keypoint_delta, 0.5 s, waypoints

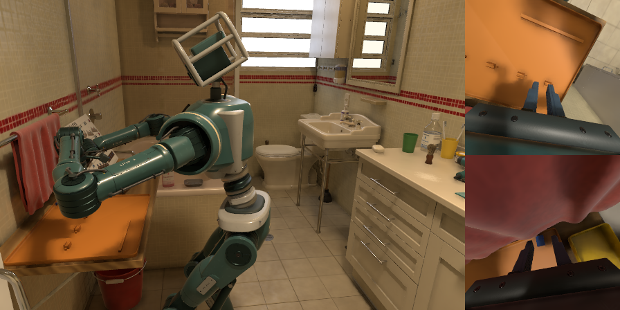R -663 525 1177, -57 82 1, 1 0 100, 36. L -471 450 918, 0 100 0, 26 0 -97, 17. Base. Camera 590, 0 30 95, 100 -2 0

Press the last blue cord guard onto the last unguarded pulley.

R487521498498499499498499499 L500500499500500503500500503 B500500500
